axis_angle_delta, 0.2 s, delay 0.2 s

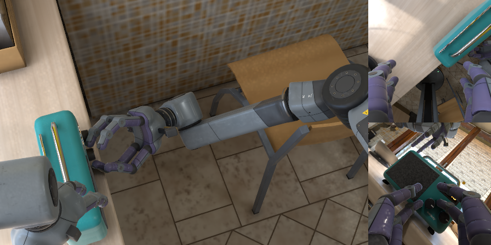R 693 -214 967, 33 86 38, 51 -51 70, 33, tips 22 -26 176, 22 26 176, -22 26 176, -22 -26 176. L 620 -3 1125, 0 0 -100, 0 -100 0, 151, tips 22 88 176, 22 -88 176, -22 -88 176, -22 88 176. Camera 388 82 1961, 16 -40 -90, -89 -44 4

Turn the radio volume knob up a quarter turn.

right position: -1.1 -1.2 0.1; gripper: 3.3; thumb: 0.0 0.0 0.0; index: 0.0 0.0 0.0; middle: 0.0 0.1 0.0; ring: 0.0 0.0 0.0
left position: 0.0 0.0 0.0
